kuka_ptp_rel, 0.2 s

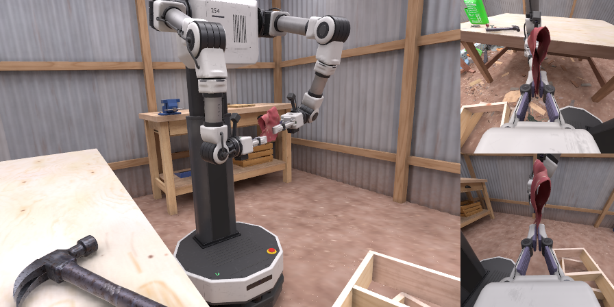R joints 71 1 75 -103 90 171, 377 -39 865, -22 98 0, 97 22 9, 2. L joints 79 -1 106 106 -85 -27, 359 32 892, 18 -97 -19, -98 -18 0, 6. Torso joints 817. Camera 1146 -615 1035, -84 49 -22, 51 86 -6

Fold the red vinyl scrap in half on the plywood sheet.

R: GRIP(0.4)
L: PTP_REL {A1 3.32, A2 -0.22, A3 4.64, A4 3.28, A5 4.35, A6 -1.34}
L: GRIP(7.9)
